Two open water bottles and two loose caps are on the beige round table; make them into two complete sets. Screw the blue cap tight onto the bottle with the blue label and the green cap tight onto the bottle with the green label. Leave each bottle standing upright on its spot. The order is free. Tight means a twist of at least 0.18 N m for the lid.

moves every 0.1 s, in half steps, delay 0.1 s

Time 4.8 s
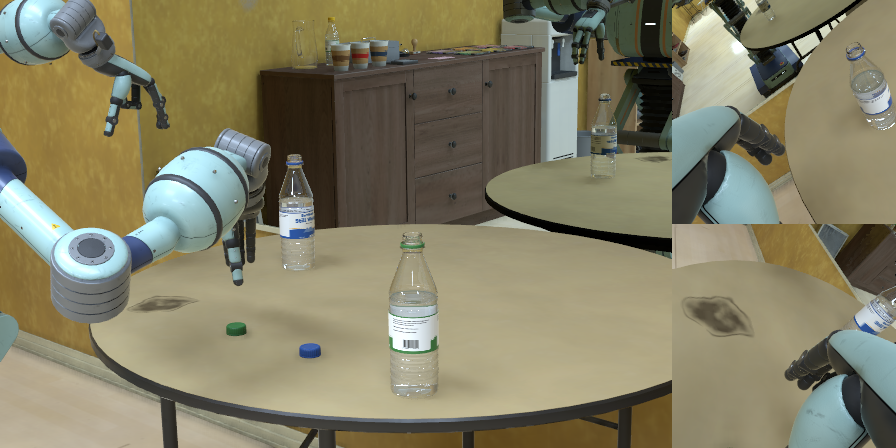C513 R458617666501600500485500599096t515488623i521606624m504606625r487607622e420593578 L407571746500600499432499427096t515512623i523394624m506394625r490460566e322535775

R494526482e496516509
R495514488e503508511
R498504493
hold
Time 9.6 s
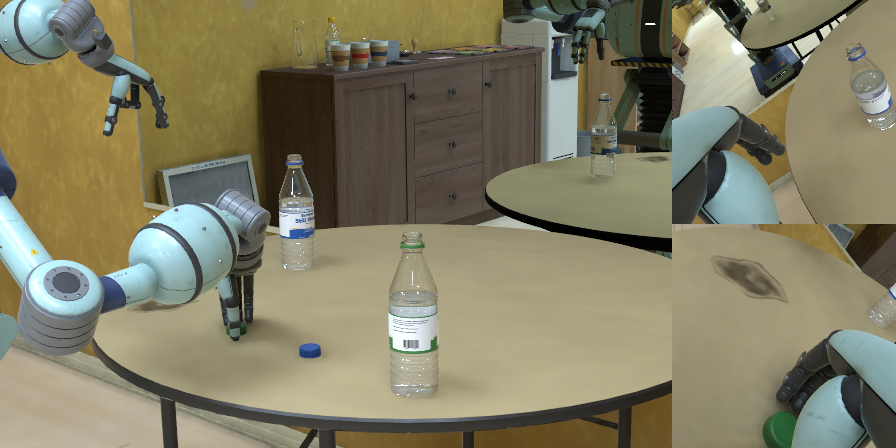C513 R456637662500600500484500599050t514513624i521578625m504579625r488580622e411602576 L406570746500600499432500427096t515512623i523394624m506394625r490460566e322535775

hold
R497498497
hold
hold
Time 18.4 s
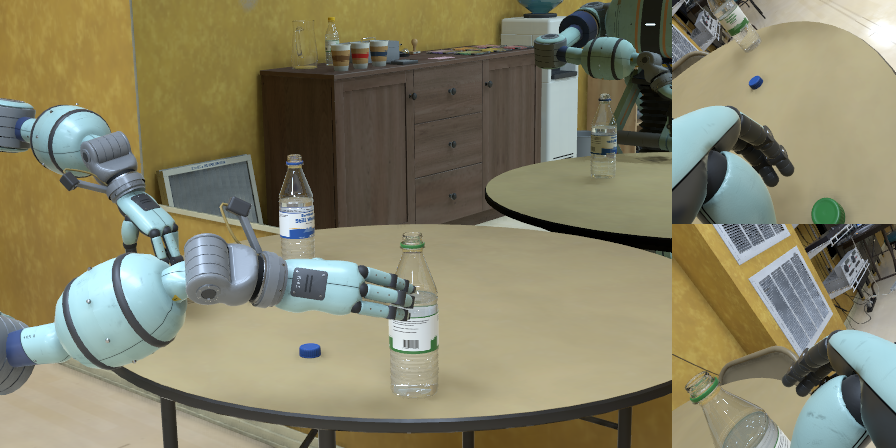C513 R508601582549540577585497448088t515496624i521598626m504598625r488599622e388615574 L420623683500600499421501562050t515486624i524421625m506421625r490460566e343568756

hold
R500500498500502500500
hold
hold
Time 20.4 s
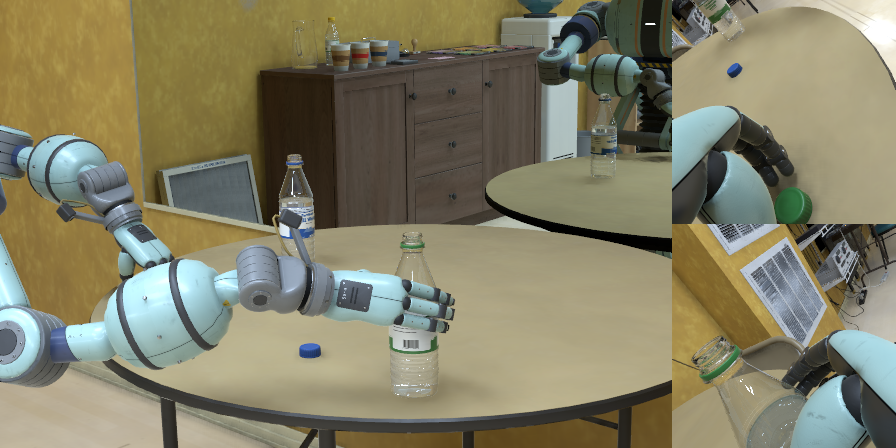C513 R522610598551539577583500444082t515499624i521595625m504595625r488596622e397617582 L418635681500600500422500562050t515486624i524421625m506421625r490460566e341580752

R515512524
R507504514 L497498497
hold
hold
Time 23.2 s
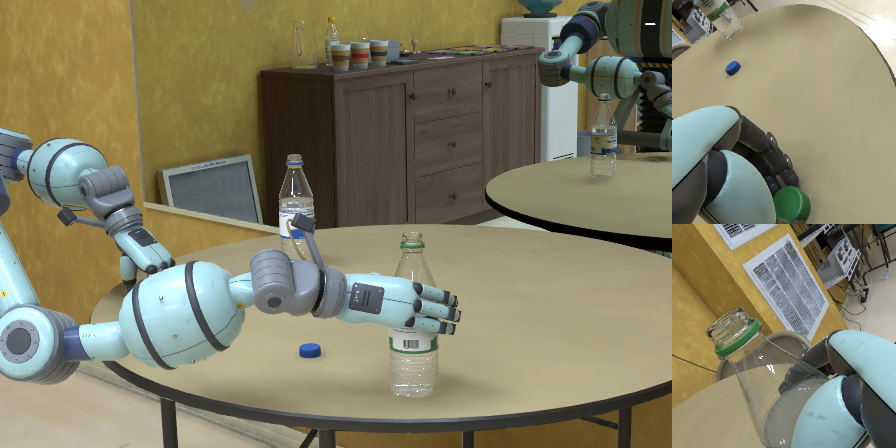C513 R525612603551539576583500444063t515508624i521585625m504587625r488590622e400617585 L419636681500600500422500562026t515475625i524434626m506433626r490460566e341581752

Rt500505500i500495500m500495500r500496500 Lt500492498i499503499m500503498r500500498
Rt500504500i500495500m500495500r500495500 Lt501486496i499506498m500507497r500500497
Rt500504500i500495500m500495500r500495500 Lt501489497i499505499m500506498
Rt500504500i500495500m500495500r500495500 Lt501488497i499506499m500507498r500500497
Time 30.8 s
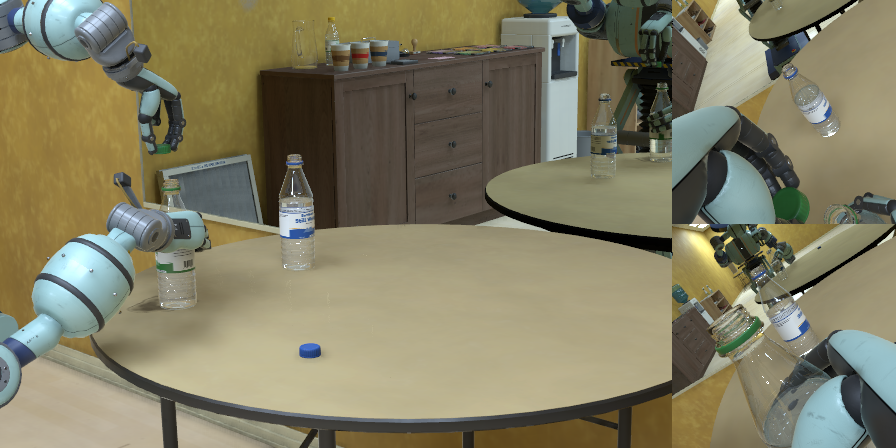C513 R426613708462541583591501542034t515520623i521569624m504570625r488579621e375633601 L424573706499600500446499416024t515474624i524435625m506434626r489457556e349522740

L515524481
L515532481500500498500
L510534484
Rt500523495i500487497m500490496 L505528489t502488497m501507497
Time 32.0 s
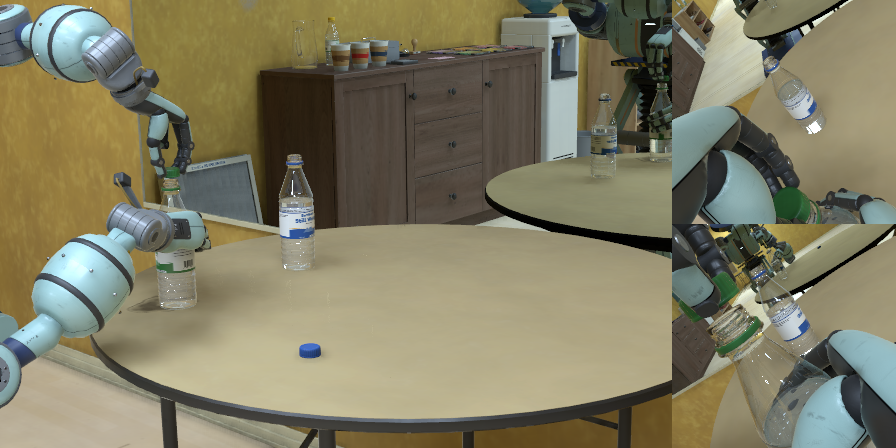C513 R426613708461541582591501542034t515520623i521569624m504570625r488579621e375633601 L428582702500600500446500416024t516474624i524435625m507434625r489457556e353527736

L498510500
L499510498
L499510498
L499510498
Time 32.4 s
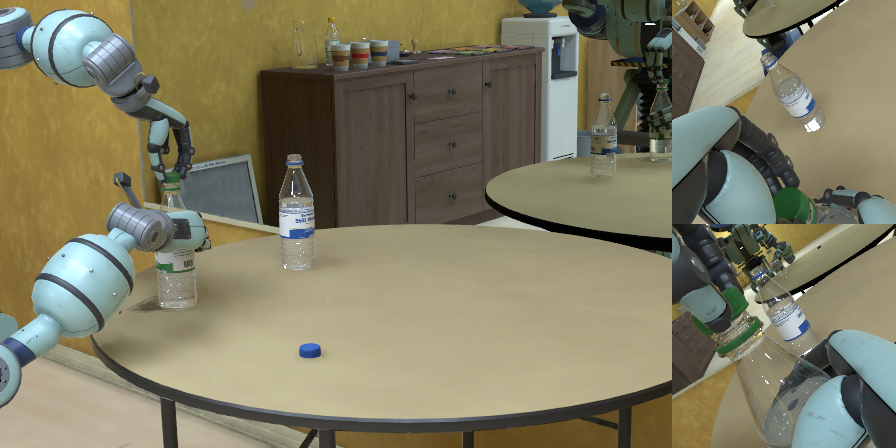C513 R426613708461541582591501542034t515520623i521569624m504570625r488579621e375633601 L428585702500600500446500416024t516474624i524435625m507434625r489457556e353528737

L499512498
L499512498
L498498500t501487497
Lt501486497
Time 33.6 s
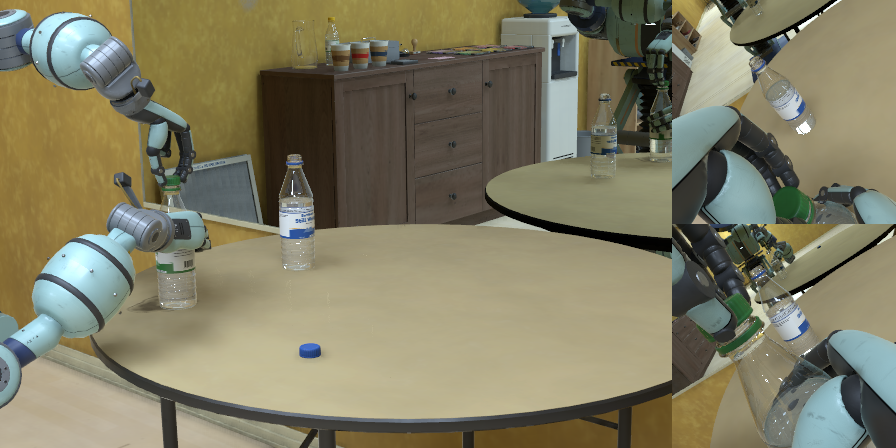C513 R426613708461541583591501542034t515521623i521569624m504570625r488579621e375633601 L428586702500600500436500423023t516473624i524435625m506434625r489457556e352529739

L498500500500580500500t501476492i499512496m500513495
L498500500500584500500t502472490i498514495m500515494
L499502498500584502500t502470489
L498500500500584502500m499515494
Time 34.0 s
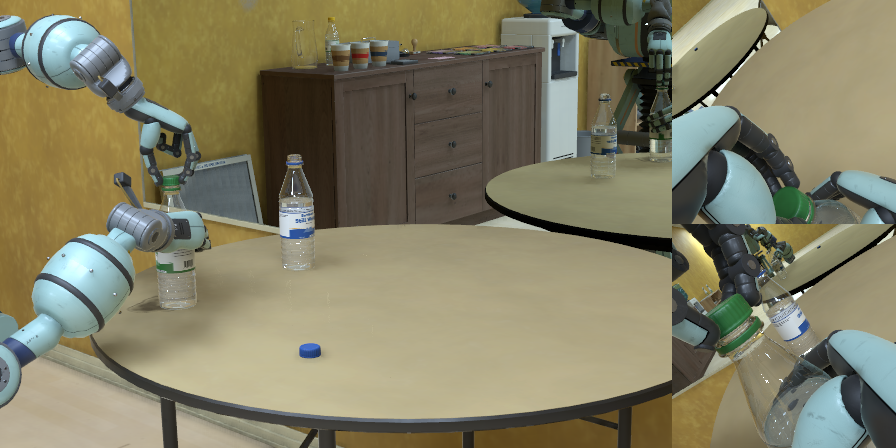C513 R426613708461541583591501542034t515521623i521569624m504570625r488579621e375633601 L428586702500600500405500470023t516473624i524436625m507435625r489457556e345532751

L499500498500584500500
L498502500500584500500
L498502500500584500500
L500502500498584501500t501471489m500514494
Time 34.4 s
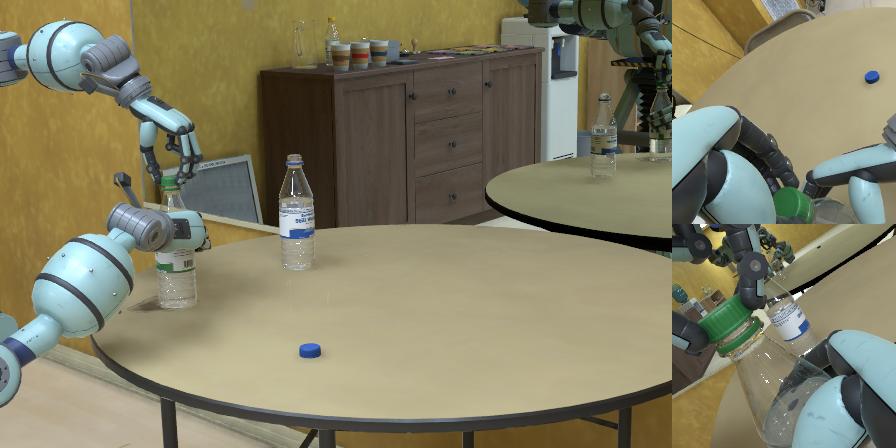C513 R426613708461541583591501542034t515521623i521569624m504570625r488579621e375633601 L428586702500600500404500529022t517473624i523436625m506435625r489457556e340539760

L500500498500582502500
Rt500522496r501493499 L499500498500584502500t500472490i498512496
L499500498500584502500
L499502498500584502500
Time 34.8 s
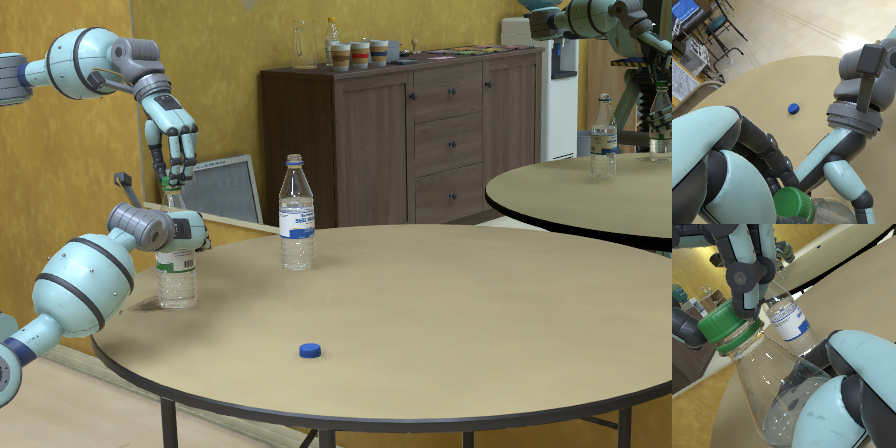C513 R426613708461541582591501542034t515521623i521569624m504570625r488578621e375633601 L428586702500600500437500578023t517473624i523436625m506435625r489457556e342548759

L497500497500578500500
L497500497500568500500t499472490i499512496m499513495
L497500497501562502500
L495498497501560502500
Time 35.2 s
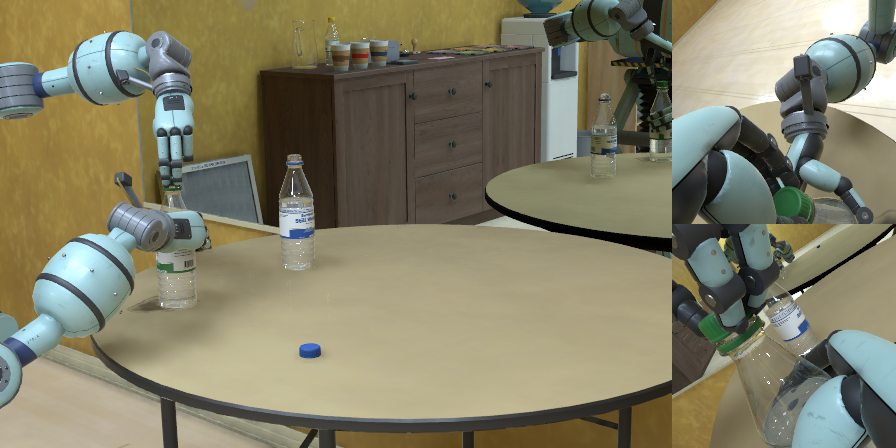C513 R426613708461541582591501542034t515521623i521569624m504570625r488578621e375633601 L428586702500600499485501599023t517473624i524436625m506435625r489457556e350552749

L493498496501546502500
L493498496501524502500
hold
Lt497480494i498507498m501509497
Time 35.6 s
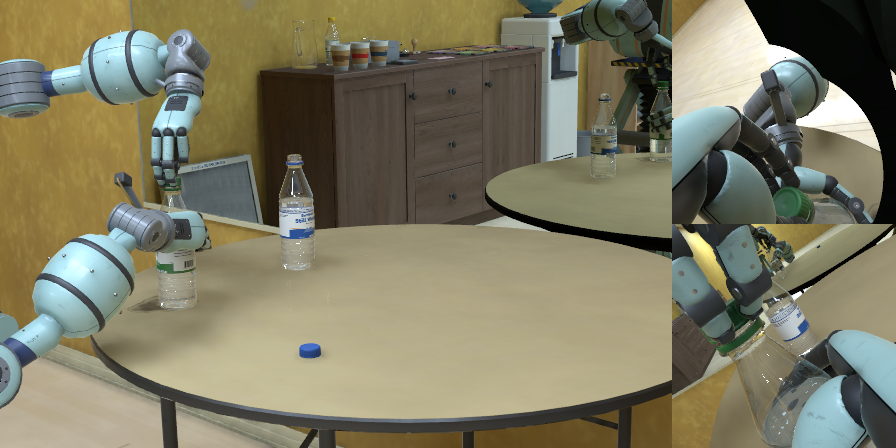C513 R426613708461541582591501542034t515520623i521569624m504570625r488578621e375633601 L428586702499600500512501599022t517473624i524436625m505435625r489457556e355550739

Lt497478493i498508498m501510497
Lt499489497i499504499m500505498
Lt501500500i501501500m499501500
Li501500500m499500500
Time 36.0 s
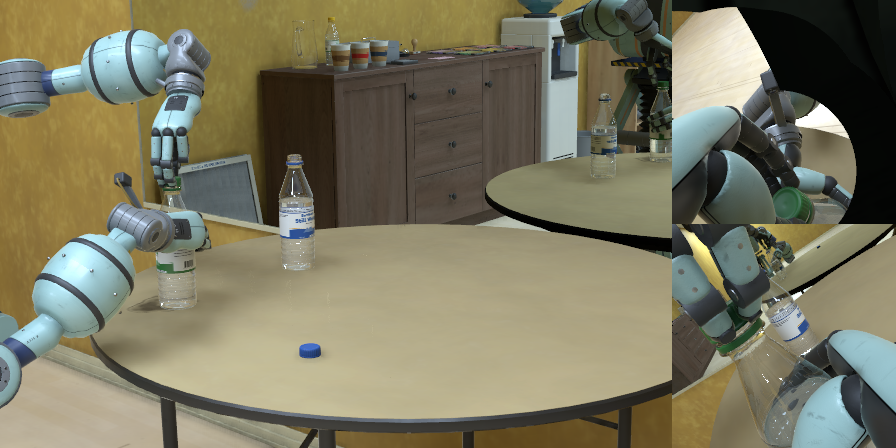C513 R426613708461541583591501542034t515520623i521569624m504570625r488578621e375633601 L428586702499600500512500599024t515474624i524436625m506434625r489457556e356550738

Lt501500500
Li500499500m500499500
Lt500500499i499499499m500499499
Lt500504499i499495499m500495499
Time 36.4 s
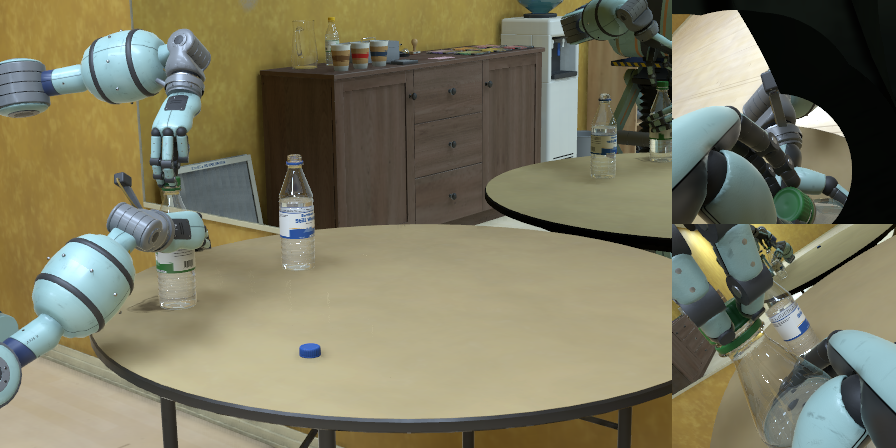C513 R426613708461541582591501542034t515520623i521569624m504570625r488578621e375633601 L428586702499600500512500599027t517476625i525434625m505433625r489457556e356550738

Lt499507500i499490500m500492500r500502504
Lt499507500i499490501m501492501r500501505
Lt499503500i500494500r501501505
Li500499500r501501505
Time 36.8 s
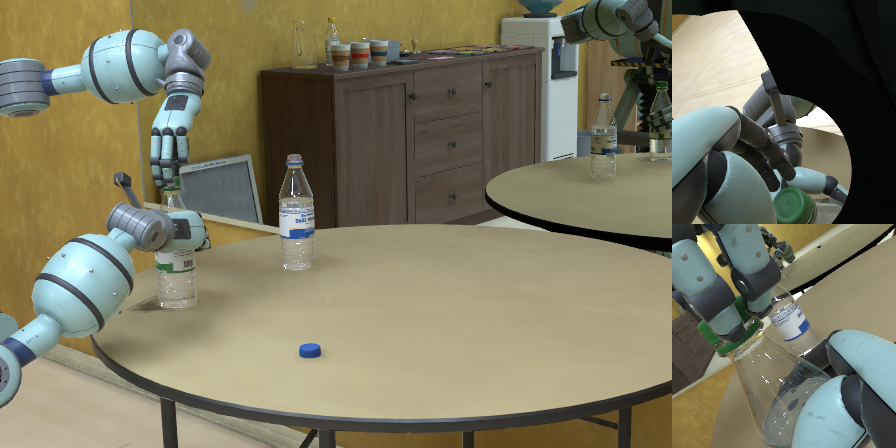C513 R426613708461541582591501542034t515520623i521569624m504570625r488578621e375633601 L428586702499600500512500599043t516483624i524424625m506425625r489458560e356550738

Lr500501505
L497498497500484498500r500501504e496498509
Re509502514 L499498498500460498500e477490544
L498498501500434498500
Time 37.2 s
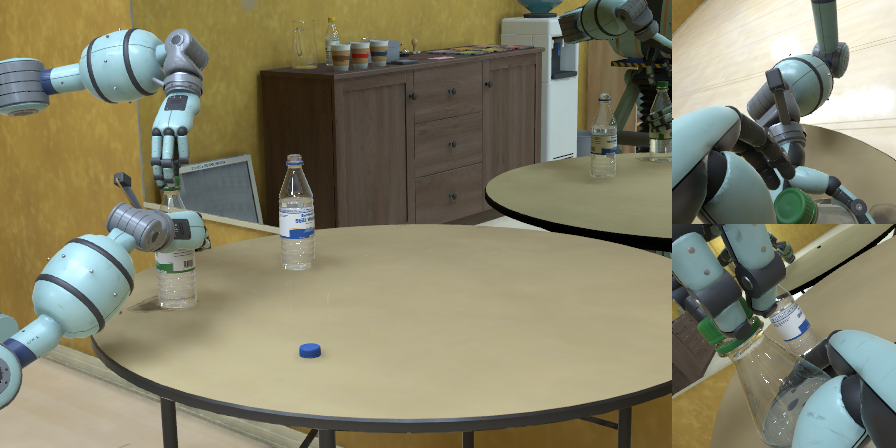C513 R426613708461541583591501542034t515520623i521569624m504570625r489578621e375634601 L428586702499600500504500600043t516483624i524424625m506424626r490459565e355550740

L498496501498416500500e451492576
L496502499498410500500
L499498498499414498500
L499496498499420498500
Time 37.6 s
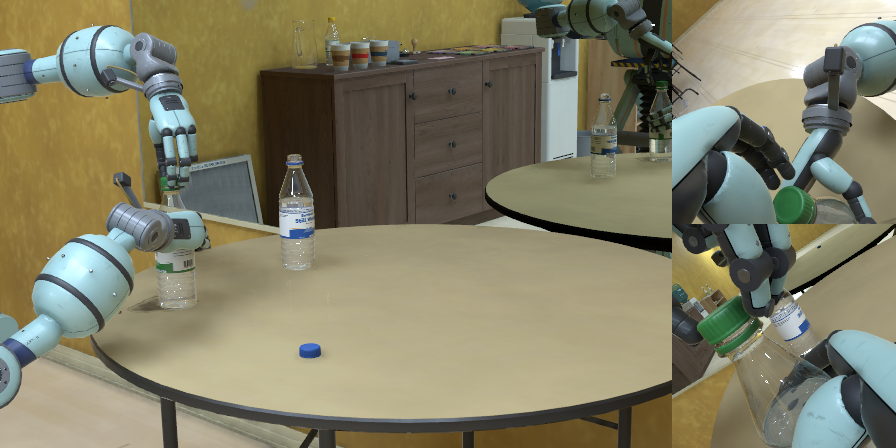C513 R426613708461541582591501542034t515520623i521569624m505570625r489578621e375634601 L428586702499600500448499586043t516483624i524425625m506424626r490460566e345546755

L499498498499422498500e476458521
L499498498500424500500
L499496498500426500500
L497500497498426500500e503470488
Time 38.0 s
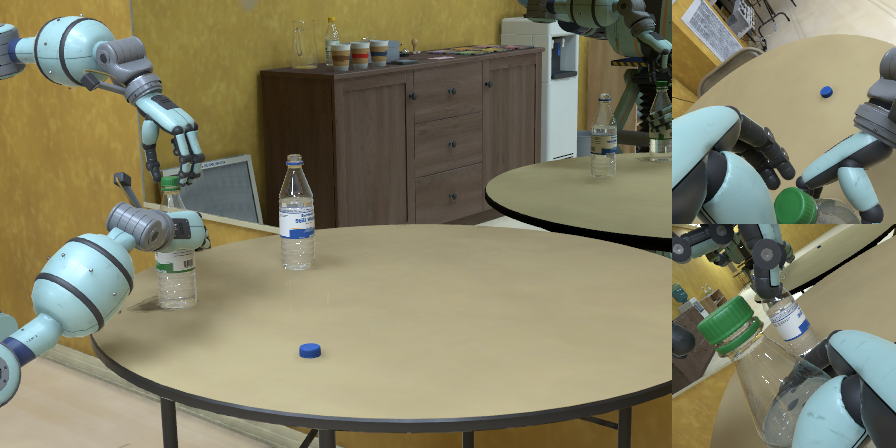C513 R426613708461541582591501542034t515520623i521569624m504570625r489578621e374633601 L428586702499600500411499546043t516483624i524425625m506424626r490460566e339535760

L497500495499422498500e513508487
L497500497500418500500e527542482
L499500498500410500500e539546468
L499498498500400500500
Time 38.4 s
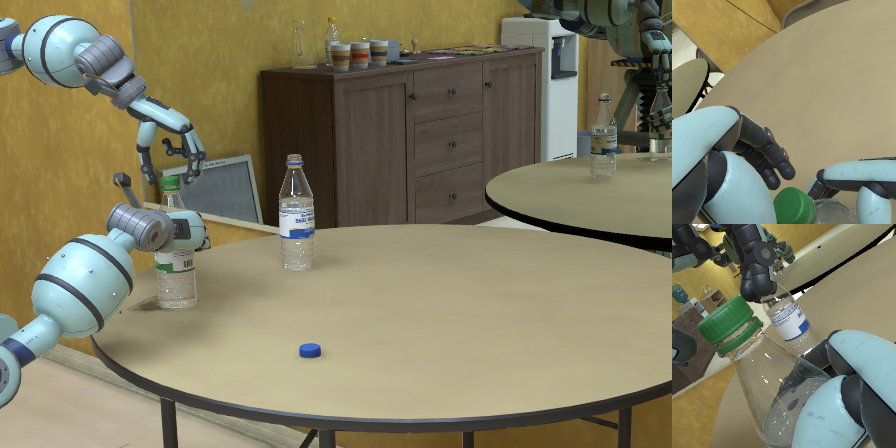C513 R426613708461541582591501542034t515520623i521569624m505570625r489578621e374633601 L428586702500600500400500491043t516483624i524425625m506424626r490460566e341533757

L499498496500400500500
L499498496500416500500
R499508498 L499500498500432500500
L496500499500440500500e526498451
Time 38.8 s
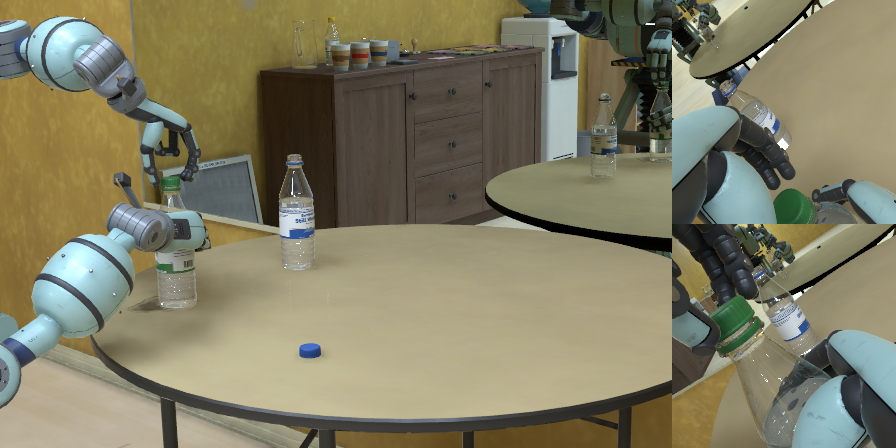C513 R426613708461541583591501542034t515520623i521569624m505570625r489578621e374633601 L428585702501600499426500433043t516483624i524425625m506424626r490460566e350534746

R498506500 L496500499502454500500
L499498498502476500500e510496478
hold
hold
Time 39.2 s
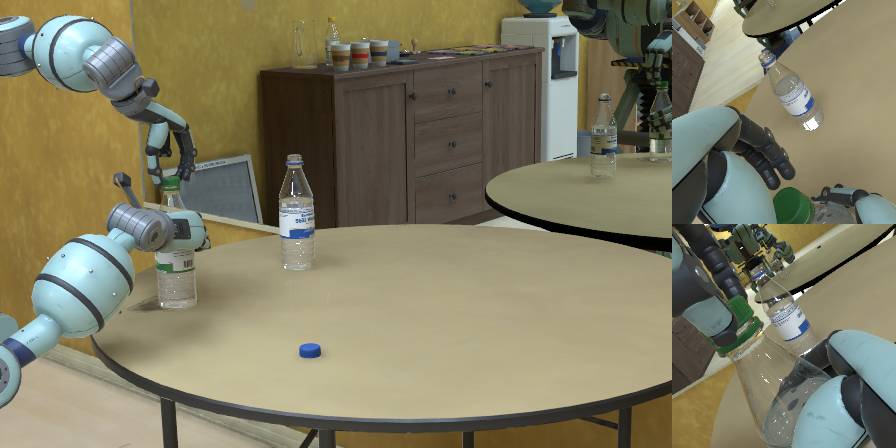C513 R426613708461541582591501542034t515520623i521569624m505570625r489578621e374633601 L428585702501600500446500416043t516483624i524425625m506424626r490460566e353532738

R499506498 L496500499500500500500
hold
Rm500489496r499493498 L499500498
hold
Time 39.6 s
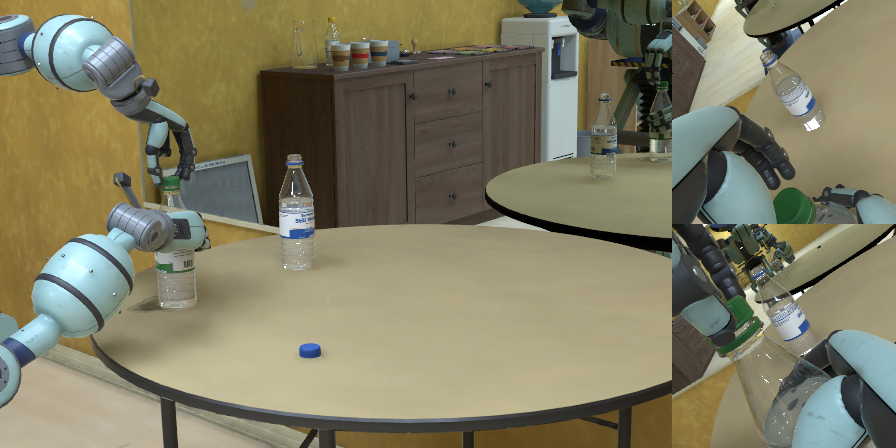C513 R426613708461541582591501542034t515520623i521569624m505570625r489578621e374633601 L428585702501600500446500416043t516483624i524425625m506424626r490460566e353531737

hold
L500500500
hold
hold
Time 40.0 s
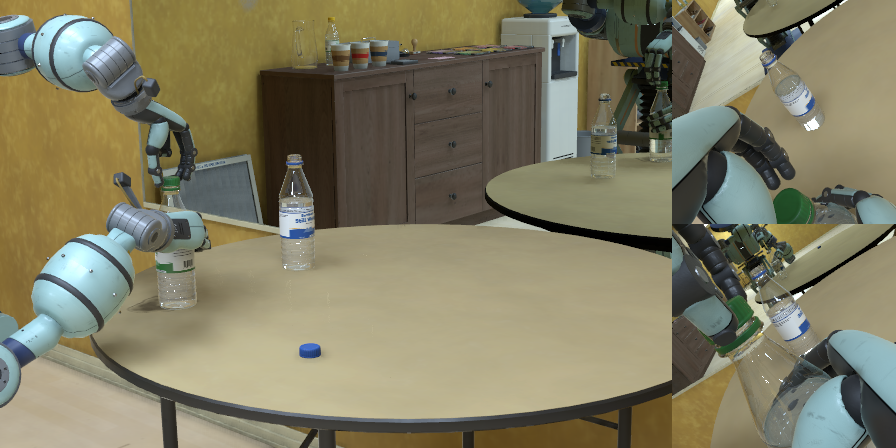C513 R426613708461541583591501542034t515520623i521569624m504570625r488578621e374633601 L428586702501600500446500416043t516483624i524425625m506424626r490460566e353531737

hold
Lt499497500i500503500m500504499
Lt499494500i500506500m500507499
Lt500491500i500509500m500510500
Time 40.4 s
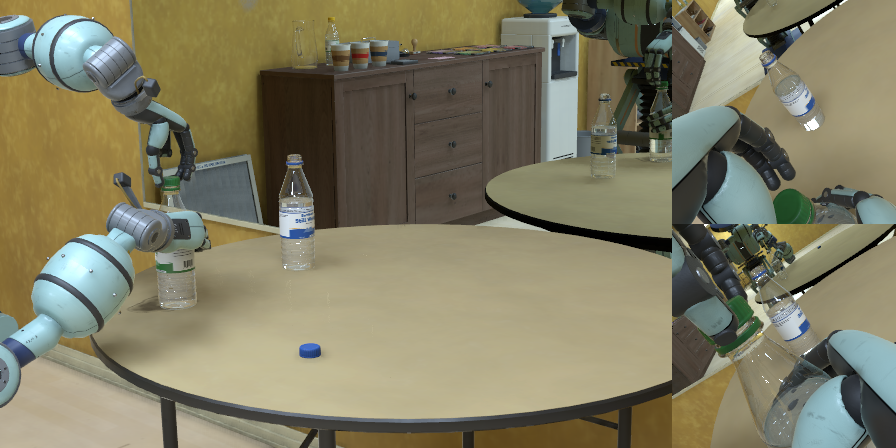C513 R426613708461541583591501542034t515520623i521569624m504570625r488578621e374633601 L428586702501600500446500416040t515481624i524426625m506426625r490460566e353532737

Lt500489500i500510500m500511500
Lt500491500i500505500m500504500
Lt500503500i500505500m500500499
Lt501491498i499504499m500506498
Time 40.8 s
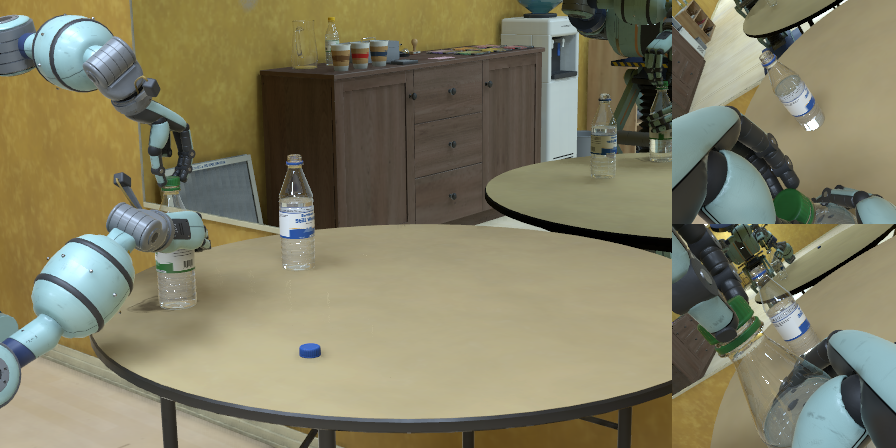C513 R426613708461541583591501542034t515520623i521569624m504570625r488578621e374633601 L428586702501600500446500416026t515475625i524435626m506433626r490460566e353532737

Lt502479494i498509497m499512496r500500497
L499500498t502475493i498509497m499512496
Lt502478493i499508497r500500497
L499498498500512500500t502478493i499509497m500512496r500500497
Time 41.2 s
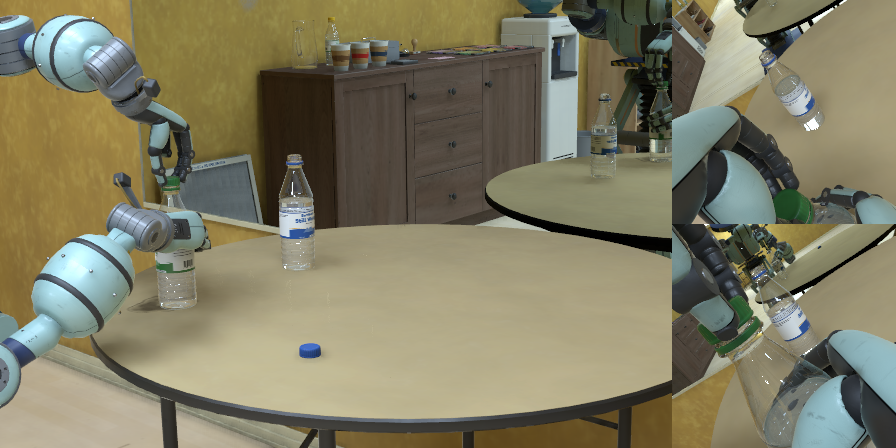C513 R426613708461541583591501542034t515520623i521569624m504570625r488578621e374633601 L428586702501600500446500416023t515474624i523436625m506435625r490460563e353532737

L499498498500536500500
L498498500500566500500r500500497
L498500500500592502500t500477493i499510497r500499497e458516578
L498500500500602502500m500512495
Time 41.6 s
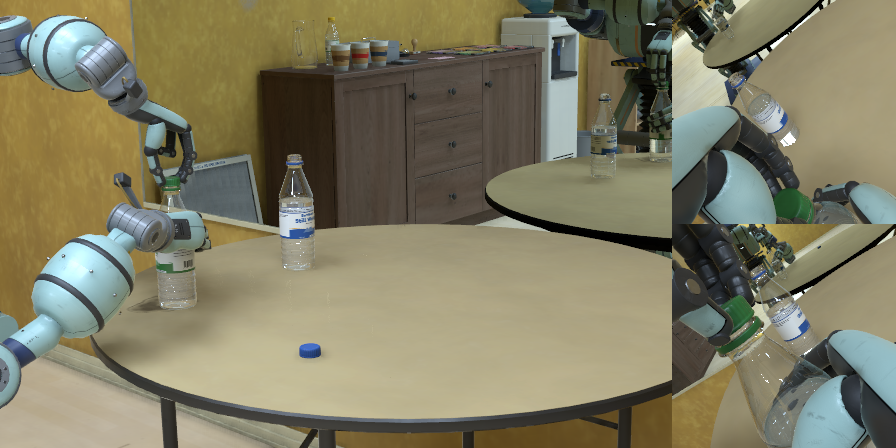C513 R426613708461541583591501542034t515520623i521569624m504570625r488578621e374633601 L428586702500600500421500438023t517474624i524436625m506435626r490459560e350532743

L498500500500600500500t500474491i498511496m500513494r500499497e456524570
L499500498498596500500t500471490i498512496m500515494r500499498
L499500498498588500500t500470489i498513496m499515494e474532541
L498500500498582500500r500499499
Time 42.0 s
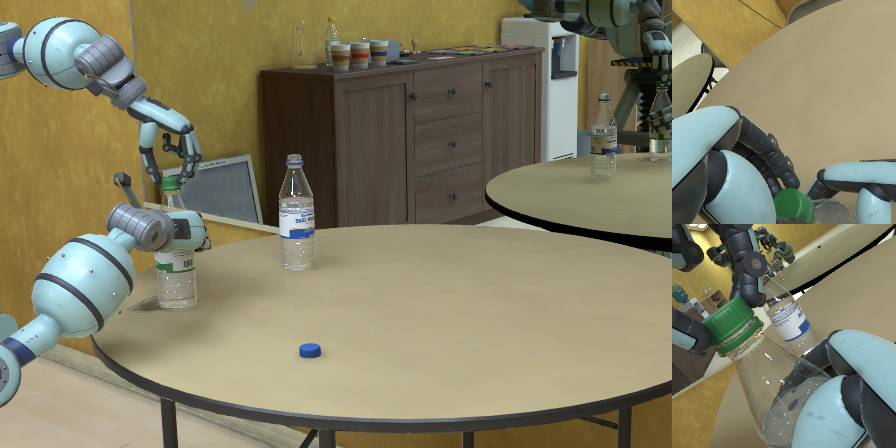C513 R426613708461541583591501542034t515520623i521569624m504570625r488578621e374633601 L428586702500600500400500504023t516474624i524437625m507435625r490458556e342535757

L500500500500578500500i497512496
L500500500500578502500
Rt500522496i499487498m501489495 L500500498500576502500t500472490i498511496m500514494
L499500498500576502500e524544477
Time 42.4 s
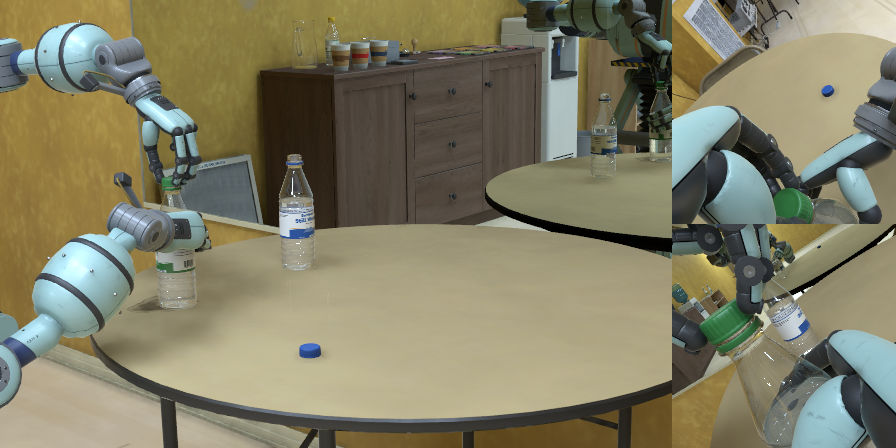C513 R426613708461541582591501542034t515521623i521569624m504570625r488578621e375633601 L428586702500600500418500557022t516474624i523437625m505435625r490457556e340542761

Re508502510 L499500498500570500500t499473491m500513495e526512471
L498500500500566500500e527496465
L498500500500566502500e536500453
L497500497500564502500t495474491e545506443
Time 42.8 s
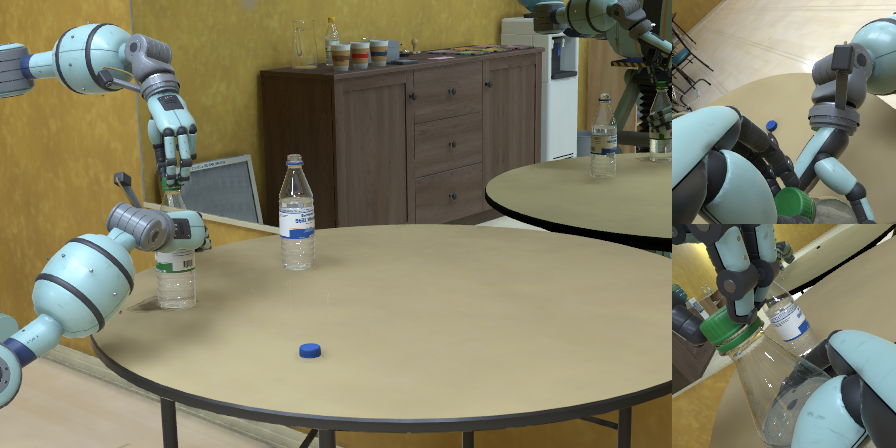C513 R426613708462541583591501542035t516520623i521570625m506570624r488578621e375633601 L428586702500600500454500589022t519474624i524436625m505436625r490457556e344544757

L497500497500560502500
R499506498 L497500497500552500500t492474491m501511496
Rt498523496i499486497r501494499 L495500497500538500500
L495500497502526500500t490474490
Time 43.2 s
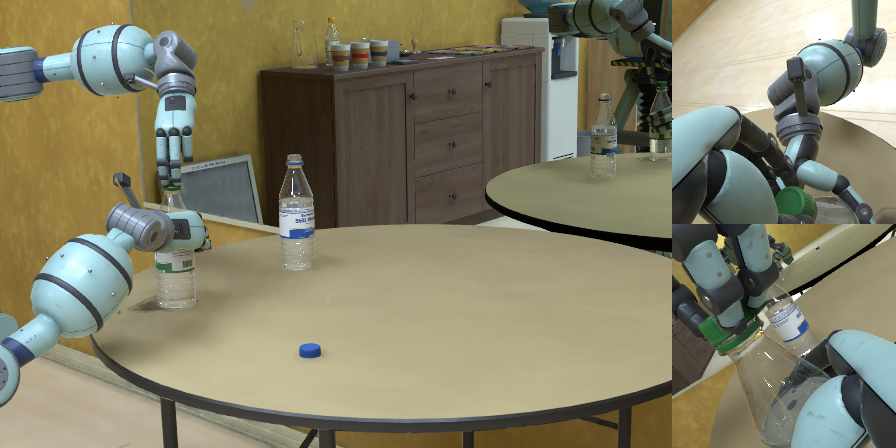C513 R426613708462541583591501541035t516520623i521569625m506570624r488578621e374633601 L428586702500600499492501600022t521473624i524436625m505437625r490457556e350545747

L496500499500498500500
hold
Lt488474490
hold
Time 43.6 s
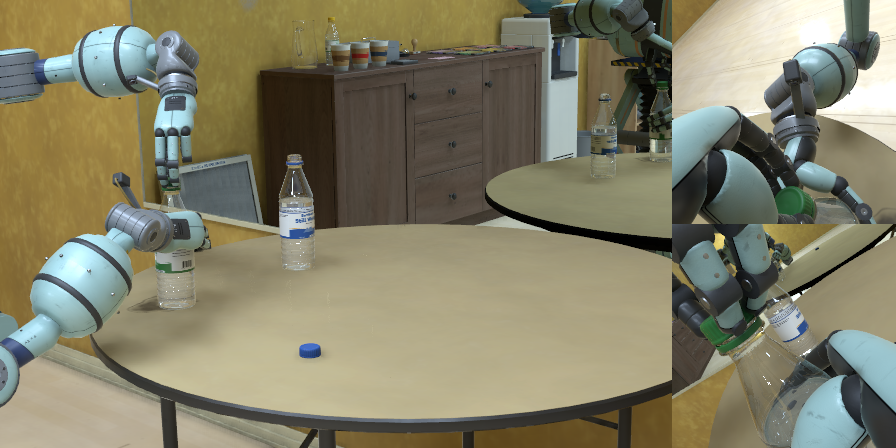C513 R426613708462542583591501541035t516519624i520569624m506570624r488578621e374633601 L428586702500600499492501600022t521473624i524436625m506436625r490457556e351545747

Rt497523495 Lt487474490
Lt489478492i498511497m500510496
Lt495491498i499505499m500504499
Lt501500500i501500500m500501500
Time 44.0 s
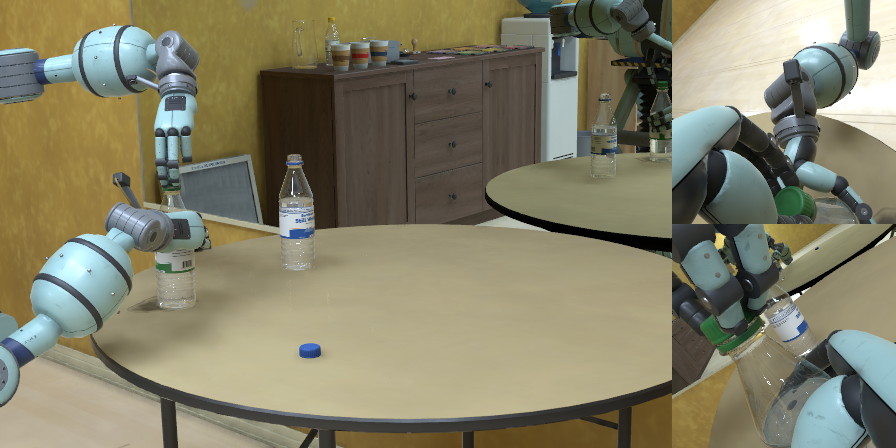C513 R426613708462542583591501541035t516520623i520569624m506570624r488578621e374633601 L428586702500600499492501600023t520474624i524435625m506436625r490457556e351545746

Lt501500500i501500500m500499500
Lt501500500i500500499
Lt499500500i499500500m500498500
Lt499502500i499498500m500497500
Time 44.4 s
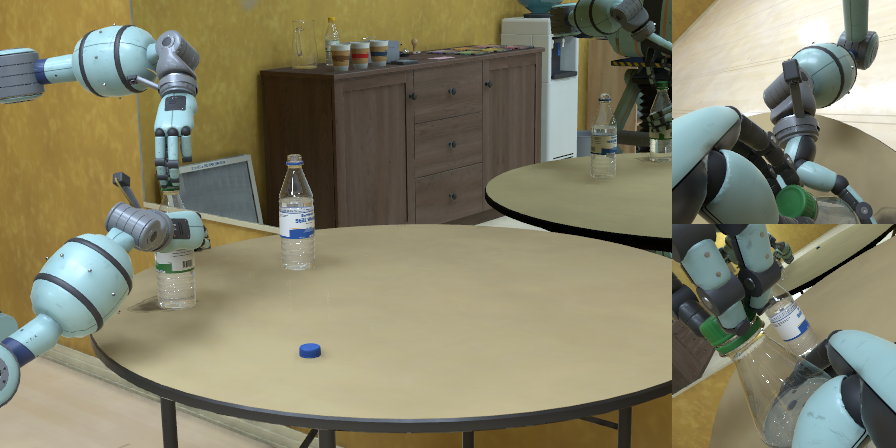C513 R426613708462542583591501542034t515520623i521569624m506570624r488578621e374633601 L428586702500600499493501600026t522476625i525433625m506435626r490457556e351545746

Lt498505500i500494500m500492500r500501502
Lt496508499i500489499m500488499r500501505
Lt496507500i500491500m500490500r500503506
L497498497t496504500i500496500m500495500r500502506
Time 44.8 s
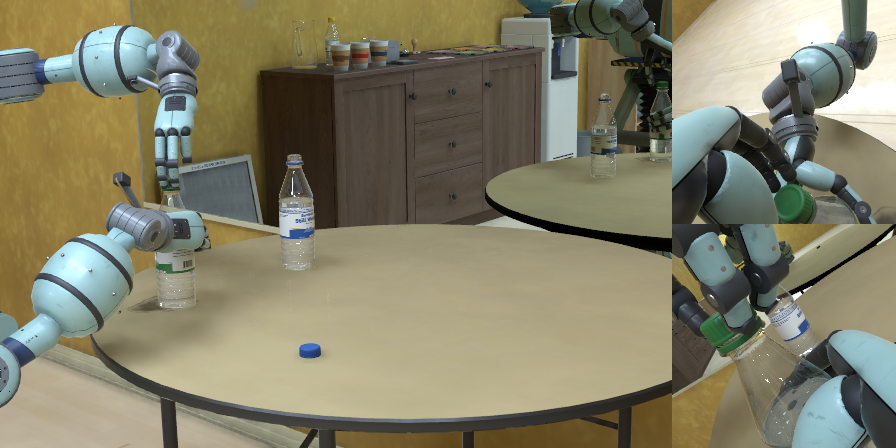C513 R426613708462542582591501542034t515520623i521569624m506570624r488578621e374633601 L428586702500600499493501600041t519482624i524425625m506425625r490458559e351545746

Lr500501505
hold
Lr500500502
hold
